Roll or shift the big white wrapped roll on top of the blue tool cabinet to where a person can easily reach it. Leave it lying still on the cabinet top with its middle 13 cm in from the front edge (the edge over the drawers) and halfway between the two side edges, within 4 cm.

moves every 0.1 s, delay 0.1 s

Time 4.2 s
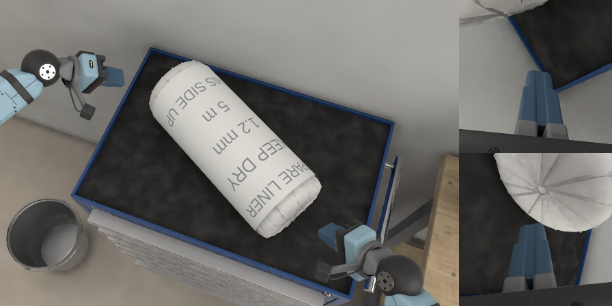C566 R548722304450562561482424562000e593692178 L437720394574562527435576504000e338689305

R491513511 L520513501
R488517513 L524516503
R487518515 L527518501
R487516515 L526516500500500500500
R489510512 L521511496
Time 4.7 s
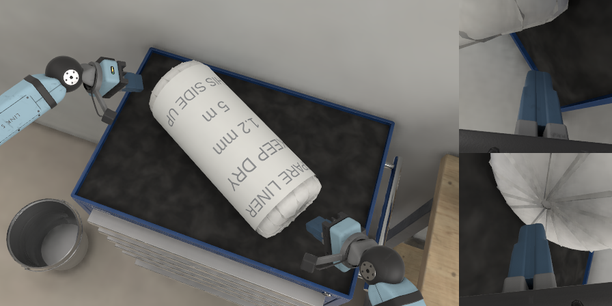C566 R543730310450562561482424562000e590696185 L448728394574562527435576504000e349692306

R491505510 L515506493
R491501509 L510502491
R493500508 L506501490
R497499506500497500500 L497499488500497500500
R497498504501494500500 L492499479500495499500
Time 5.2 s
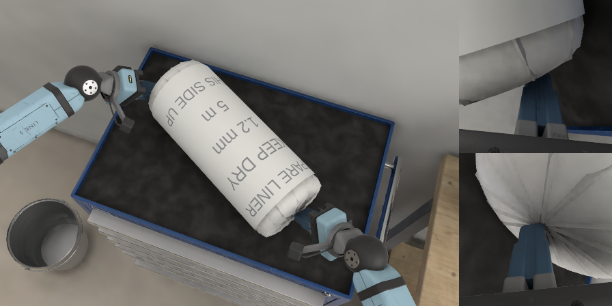C566 R538733315450562561482424562000e587698191 L455731391574562528435576504000e352693306

R497497503501491500500 L486498469501492499500
R498497503501488499500 L481498459500489499500
R498497504502486500500 L480498454500488498500
R498497505502486500500e493502514 L481498453500488498500
R496498506502487500500 L483499453500489498500
